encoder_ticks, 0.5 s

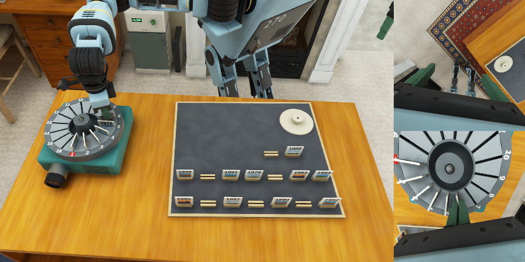R joints 108 133 -89 101 -88 87 -107, 91 -705 124, -1 0 -100, -96 27 1, 2. L joints 125 37 -75 113 108 -106 81, 407 145 284, 0 0 -100, 0 -100 0, 110. Torso joints 437. Base. Camera 736 -804 818, -50 34 -80, 56 83 0
3277,3562,1032,3195,1052,3035,833,2,3467,2467,1200,3338,3277,838,2964,110,437,0,0,2048

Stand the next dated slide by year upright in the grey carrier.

3277,3562,1031,3195,1053,3034,833,17,3467,2467,1200,3338,3277,838,2964,110,437,0,0,2048
